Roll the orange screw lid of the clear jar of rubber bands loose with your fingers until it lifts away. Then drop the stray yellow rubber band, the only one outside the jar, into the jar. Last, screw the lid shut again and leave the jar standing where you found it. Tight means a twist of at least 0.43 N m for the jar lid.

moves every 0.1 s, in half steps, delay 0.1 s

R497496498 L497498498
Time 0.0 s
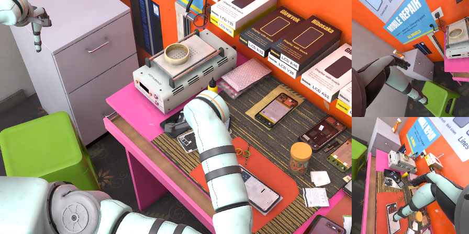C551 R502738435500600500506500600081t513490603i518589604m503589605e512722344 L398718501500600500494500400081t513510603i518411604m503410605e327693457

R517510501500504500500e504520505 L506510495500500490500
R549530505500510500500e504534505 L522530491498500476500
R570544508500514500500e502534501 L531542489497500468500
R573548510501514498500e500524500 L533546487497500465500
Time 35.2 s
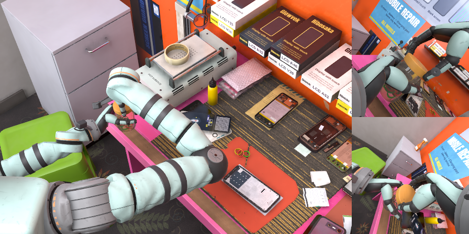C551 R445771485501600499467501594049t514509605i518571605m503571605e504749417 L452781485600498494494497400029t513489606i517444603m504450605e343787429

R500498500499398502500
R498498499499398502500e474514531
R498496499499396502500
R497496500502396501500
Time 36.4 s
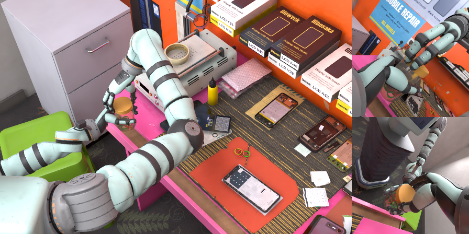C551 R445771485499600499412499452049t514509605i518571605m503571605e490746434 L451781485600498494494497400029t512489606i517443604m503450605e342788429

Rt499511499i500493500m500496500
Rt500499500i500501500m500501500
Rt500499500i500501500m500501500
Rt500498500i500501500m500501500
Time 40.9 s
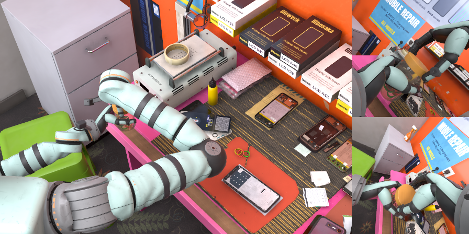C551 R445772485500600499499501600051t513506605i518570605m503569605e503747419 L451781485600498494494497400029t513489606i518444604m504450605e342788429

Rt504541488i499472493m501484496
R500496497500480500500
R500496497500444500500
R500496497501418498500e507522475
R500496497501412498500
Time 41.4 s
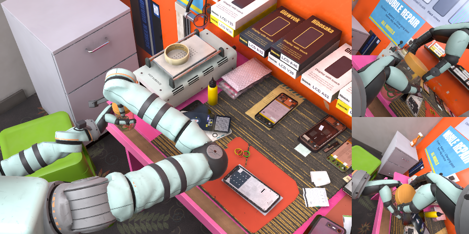C551 R445772485500600499479501598049t514507605i518569605m503569605e504748416 L451781485600498494494497400029t513489606i518444604m504450605e342788429

R500496497500410500500e492518501
R500496497500410500500
R500496497500410500500
R500496497500410500500t501540488e472504544
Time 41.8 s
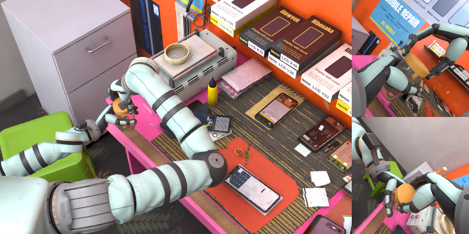C551 R445771485500600500422500563049t514507605i518570605m503569605e503751416 L452781485600498494494497400029t513489606i519444604m504450605e343787428

R500496500498410499500
R500496500498410499500
R501494498501410498500
R500494497501410498500
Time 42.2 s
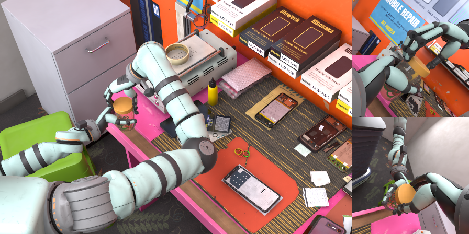C551 R445771485500600499400500500049t513508604i518570605m504569605e497750426 L452781485600498494494497400029t513489606i519444604m504450605e343787429

R500492500500432497500
R500488500500468497500
R500484497
R500480497
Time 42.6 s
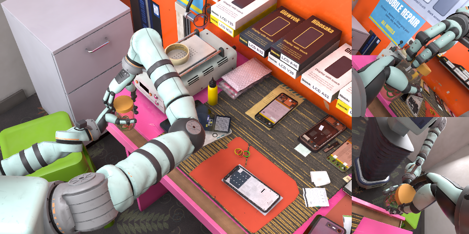C551 R445770485499600500412499453049t512508604i518569605m504569605e491744434 L452781485600498494494497400029t513489606i518444604m504450605e343787429

R500484497
hold
R498496499
hold
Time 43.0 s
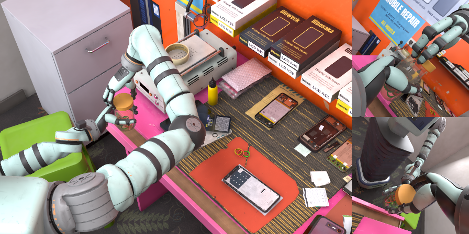C551 R445768485500600500412500453049t512507604i518569605m504569605e491742435 L451781485600498494494497400029t513489606i518444604m504450605e342788429

hold
R517488488500516500500
R536480480502532501500
R543486477502538501500e540510455
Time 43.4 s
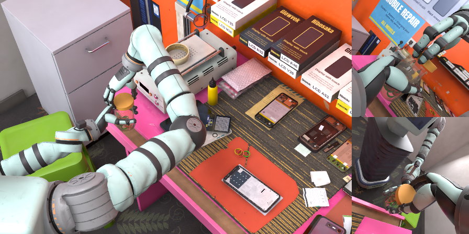C551 R447767485500600499410500457049t512507604i518569605m504569605e493742433 L451781485600498494494497400029t513489606i518444604m504450605e342788429

R543494477500538500500e535514454
R541498479500536500500
R540500480500536500500
R541502479498538499500
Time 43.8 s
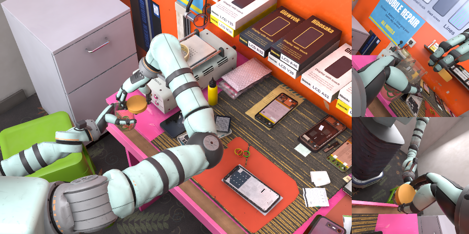C551 R457766480500600501401500484049t512507604i518569605m504569605e502744422 L452781485600498494494497400029t513489606i518444604m504450605e342788429

R541504479498538499500t505540488
R539510479500536500500
R539518479500536500500
R537526481500538500500
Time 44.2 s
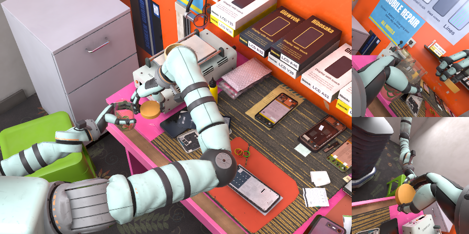C551 R466767476500600500401500513049t513507604i518569605m504569605e509744409 L452781485600498494494497400029t513489606i518444604m504450605e342788429

R536530482500538500500
R536530482500536500500e510516447
R535530481500536500500e507518448
R536532480500538500500
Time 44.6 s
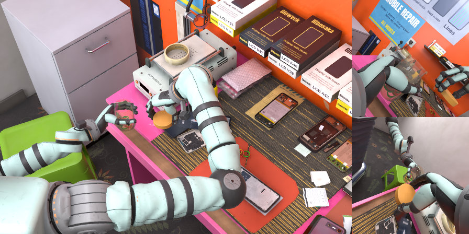C551 R475774472500600500409500541049t513507604i518569605m504568605e513746396 L451781485600498494494497400029t513489606i518444604m504450605e342787429

R536532480500538500500
R536530482500536497500
R536530482500536497500
R536530482500538500500
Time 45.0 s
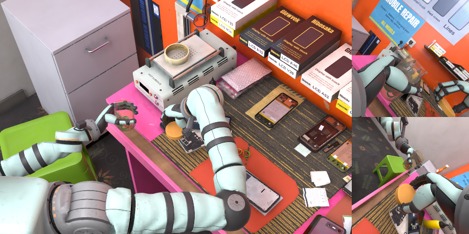C551 R484782469500600500424500565049t514507604i518569605m504568605e515748384 L452781485600498494494497400029t513489606i518444604m504450605e342787429

R535530481500538500500
R535530481501538498500
R536530480501538498500e494520462
R536530480500538500500
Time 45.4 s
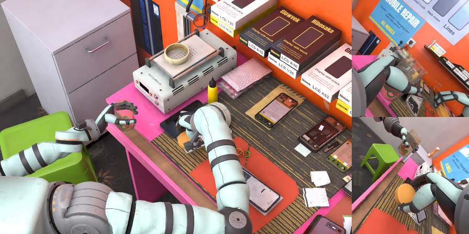C551 R492789465500600500446500584049t514507604i518569605m504568605e514750374 L451781485600498494494497400029t513489606i518444604m504450605e342787429

R536530482498536499500
R536530482500536497500t502540488
R535534481501538498500
R532546482500536500500
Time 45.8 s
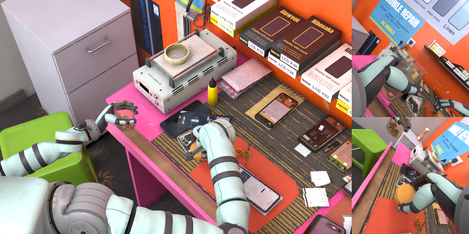C551 R501797461500600500472500596049t514507604i518569605m504568605e513754367 L452781485600498494494497400029t513489606i518444604m504450605e342788429

R531560483500532500500
R521560489501522498500
R510550493500512497500e480540497
R502526497
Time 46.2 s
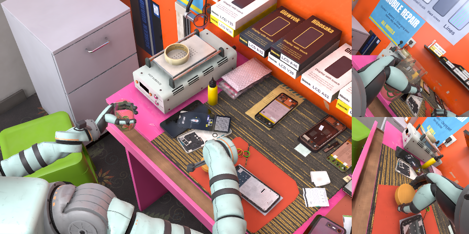C551 R507810458499600500495500600049t513507604i518569605m504568605e509761362 L451781485600498494494497400029t513489606i518444604m504450605e342788429

hold
R497496498
hold
Rt502531494i499478496m500488498
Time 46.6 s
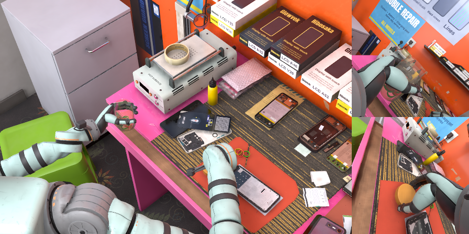C551 R508813458500600500497500600049t513507604i518569605m504568605e508764362 L451781485600498494494497400029t513489606i518444604m504450605e342787429

R498496499t500511500i500493500m500496500
Rt500499500i500501500m500501500
Rt500499500i500501500
Rt500499500i500502500m500502500
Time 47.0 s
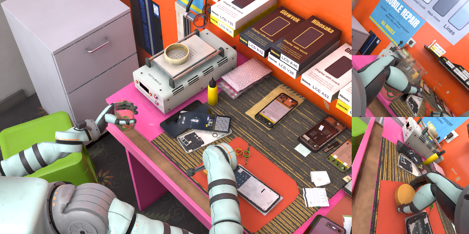C551 R508813458500600500497500600052t512505605i518570605m503569605e508764362 L451781485600498494494497400029t513489606i518444604m504450605e342787429

Rt500499500i500502500m500502500
Rt500495499i500506500m500506500
Rt500494500i500508500m501511500
Rt500497500i499505500
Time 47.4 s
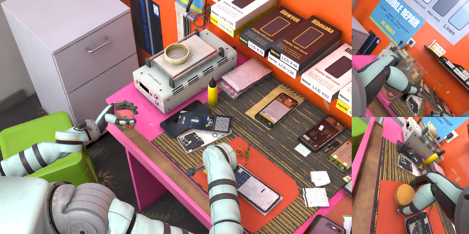C551 R508813458500600500497500600058t512503604i518574605m503572605e508764362 L451781485600498494494497400029t513489606i518444604m504450605e342787429

Rt501500500i499501500m500507500
R498494499t500502500m500502500
R498482499500502500500t500502500i500499500m500499500
R498468499m500497500
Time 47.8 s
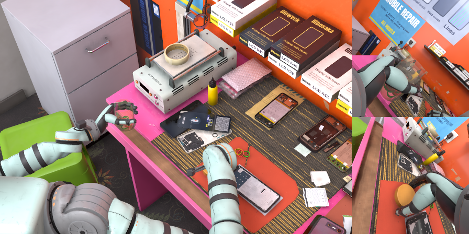C551 R508813458500600500497500600067t513500604i518578605m504582605e508764362 L451781485600498494494497400029t513489606i518444604m504450605e342787429

R498458499m500496500
R498454499
R497470498
hold
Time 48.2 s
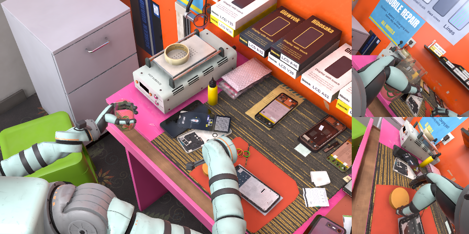C551 R508805458500600500498500600064t513501604i518578605m504578605e510759362 L451781485600498494494497400029t513489606i518444604m504450605e342787429

hold
R498496499
Rt500499500i499501500m500495499
Rt500495500i498505500m500478492
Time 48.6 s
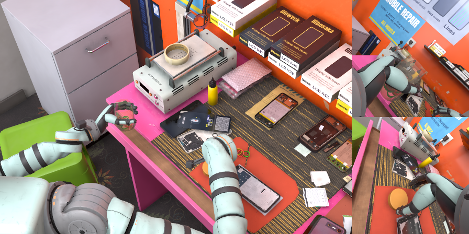C551 R508805458500600500498500600064t513501604i518578605m504578605e510758362 L452781485600498494494497400029t513489606i518444604m504450605e342787429

Rt500491500i496509499m500466477
Rt500490499i496509498m501468464
Rm503483469
Rm502493484
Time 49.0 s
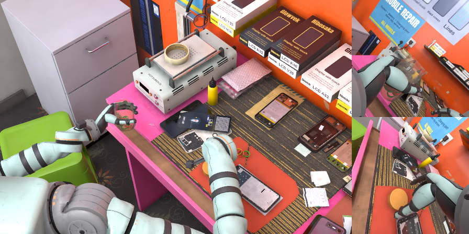C551 R508804458500600500498500600060t512492604i514586605m504543582e510758362 L451781485600498494494497400029t513489606i518444604m504450605e342787429

Rm500498494
Rm500499496
hold
hold
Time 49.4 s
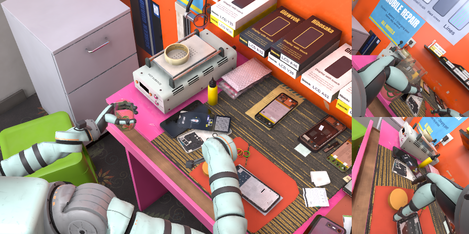C551 R508805458500600500498500600060t512490603i513589604m505537565e510758362 L451781485600498494494497400029t513489606i518444604m504450605e342787429

hold
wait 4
R508496503502514501500t500501500i500497501
R517498511502530501500t500506501i500489497
R517500513501536498500t500509499i500482489
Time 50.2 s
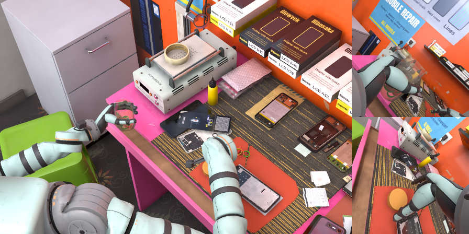C551 R509804459500600500502500600060t513490603i513588604m505537563e510759362 L451781485600498494494497400029t513489606i518444604m504450605e342787429

R517500513500538497500t500512494i500485487
R519500512500536500500t500513488i500490491
R519500512500536500500t500511488i501492497
R519500512501536498500t501511492i501497499
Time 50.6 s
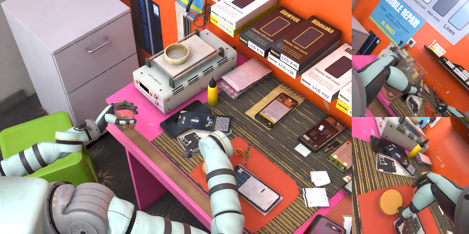C551 R513805462499600500530500595036t513504599i513568592m505537563e510761365 L451781485600498494494497400029t513489606i518444604m504450605e342787429

R517498513501536498500t500505498
R517500513500536500500t500504500i501493498m500500498
R517500513500536500500t500500499i500498500m500500499
R517500513500536497500t500503499i500497500
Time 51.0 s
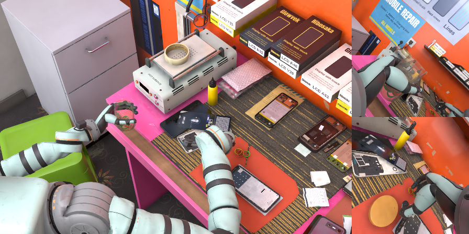C551 R518806465499600500555500584024t513513592i514563591m505537562e508765371 L451781485600498494494497400029t513489606i518444604m504450605e342787429

R517500513500536497500t501513496i501491497m500500498
R517498513500536500500t501503500i500501501m500500501
R519500512500536500500t501504499i501496499m500500499
R519500512501536498500t500496501i499506502m500500501
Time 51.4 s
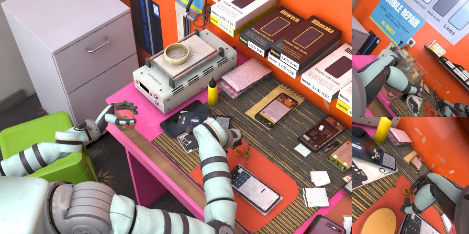C551 R522807468499600500576500565013t514521589i515556590m505537561e506769378 L451781485600498494494497400029t513489606i518444604m504450605e342787429

R516500512501536498500i499504501m500500501
R517498513498536499500
R516498512498534499500
R508498506501520498500t500499500
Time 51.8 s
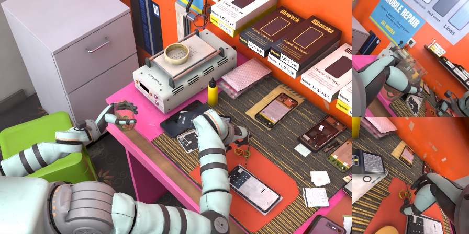C551 R527808472499600500591500542019t514518590i514561592m505537562e503772387 L451781485600498494494497400029t513489606i518444604m504450605e342787429

R502496501501506498500
hold
hold
R498520496
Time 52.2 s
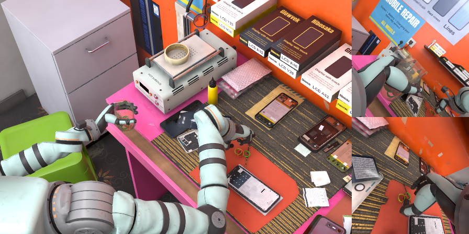C551 R528808473500600500594500533020t514517590i514562592m505537562e502773390 L452781485600498494494497400029t513489606i518444604m504450605e342787429

R500540497
R500540497
R498528496
R498514496
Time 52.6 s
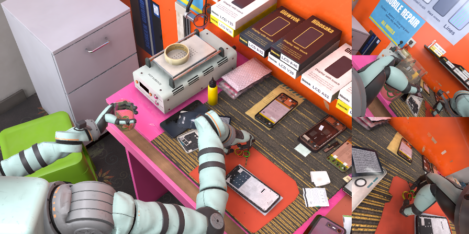C551 R528815473500600500594500533020t514517590i514562592m505537562e501775389 L451781485600498494494497400029t513489606i518444604m504450605e342787429

hold
hold
hold
Rt500503500i500498500
Rt501505500i501495500
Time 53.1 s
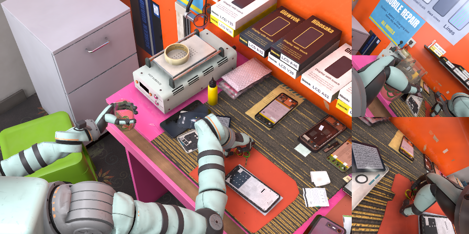C551 R528817472500600500594500533020t514517590i514562591m505537562e500775389 L451781485600498494494497400029t513489606i518444604m504450605e342787429

hold
Ri500496501
Rt500502500i500496501
Ri500496501
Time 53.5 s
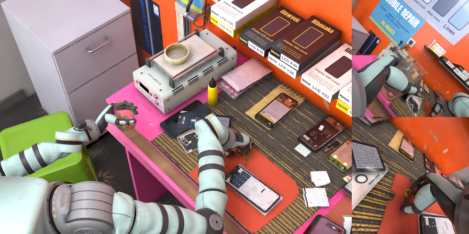C551 R528817472500600500594500533013t514521590i514557591m505537562e500775389 L451781485600498494494497400029t513489606i518444604m504450605e343787429

Rt500502500i500496500
Rt500499500i500499500
Rm500500499
Rt500501500i500499500m500500498
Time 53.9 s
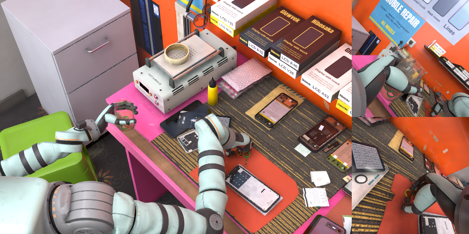C551 R528817472500600500594500533011t514522591i515554591m505537562e500775389 L451781485600498494494497400029t513489606i518444604m504450605e342787429

Rm500500497
R497496498502500501500
R498496499514500505500
R498494499528500509500
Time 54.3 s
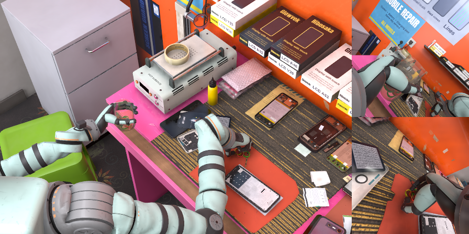C551 R528817472500600501594500533011t514523591i515555591m505537560e500775389 L451781485600498494494497400029t513489606i518444604m504450605e342787429

R498492499534500511500
R498492499536500512500
R496492502536500512500t500502499i500498499
R495492504534500511500
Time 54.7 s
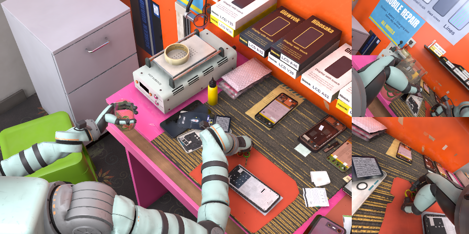C551 R528816473492597524594500533011t514523591i515555592m505537559e501776380 L452781485600498494494497400029t513489606i518444604m504450605e342787429

R494492508527500508500
R495494514518500506500
R493494520512500504500
R490492520503500500500
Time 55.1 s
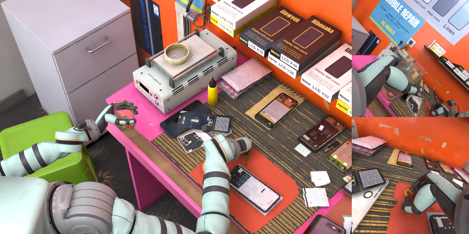C551 R527815476485589542594500533010t514523590i515554591m505537559e499778376 L451781485600498494494497400029t513489606i518444604m504450605e342787429

R489484517486500495500
R492474514472500491500
R494458511466500489500i500498500
R495448506469500488500
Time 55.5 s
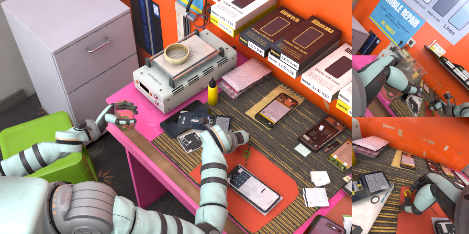C551 R525813480488593535594500533009t514524590i515554591m505537559e499778382 L452781485600498494494497400029t513489606i518444604m504450605e342787429

R496462502480500493500
hold
R500494497i500498499
hold
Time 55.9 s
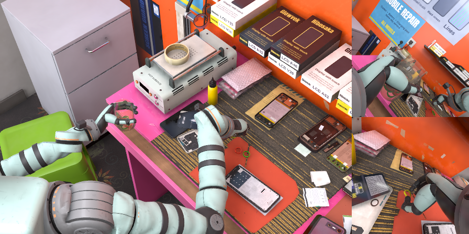C551 R525806481493598520594500533008t514524590i515553592m505537559e501775389 L451781485600498494494497400029t513489606i518444604m504450605e342787429

R493492500498498499500
R463472502495490496500e505492506
R432448503494480495500
R418438502494474495500
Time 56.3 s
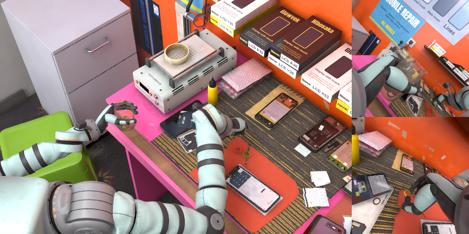C551 R522804481494598518593499536008t514524590i515553592m505537559e501774390 L452781485600498494494497400029t513489606i518444604m504450605e342788429

R415436505494472495500
R415438505491472496500
R416438504491474496500
R415438505492474497500t500501500
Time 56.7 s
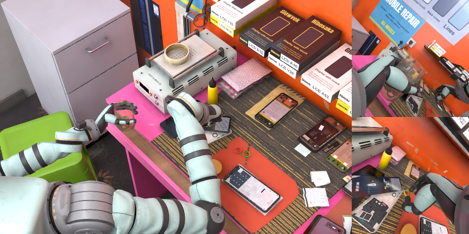C551 R504791482495599512584498554008t514524590i515552591m505537559e501772394 L451781485600498494494497400029t513489606i518444604m504450605e342788429

R415438505492472497500i500499500
R414438504492472497500t500504501i500496501m500500503
R414438504491474496500t500504501
R414438504492474494500t500504500i500496500e499456560
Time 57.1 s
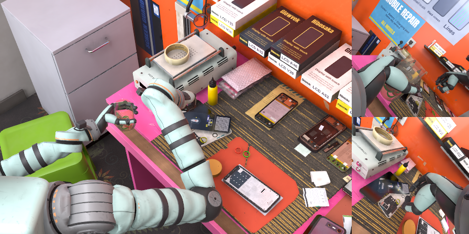C551 R487779483497600506571498570005t514526590i515551591m505537560e500769404 L452781485600498494494497400029t513489606i518444604m504450605e342788429

R411442505494472495500t501503500i501495500e509434557
R406454504496472499500t500503500i500495500e508428552
R402466503497474500500t500503500i500495500e495442552
R402484503497478500500t500504500e474474553
